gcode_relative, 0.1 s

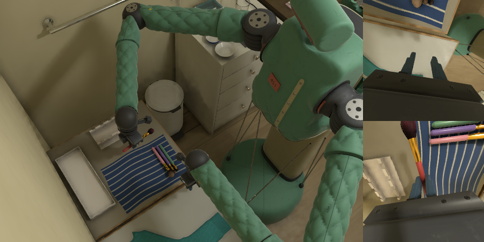R 686 -252 883, 0 0 -100, -14 99 0, 11. L 565 41 883, -1 0 -100, -100 -1 1, 40. Base. Camera 908 455 2224, -29 -44 -85, -84 55 0

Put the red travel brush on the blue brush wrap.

T1 G91 G1 X-2.0 Y6.2 Z-0.8 A0.0 B0.0 C3.5 S8.7
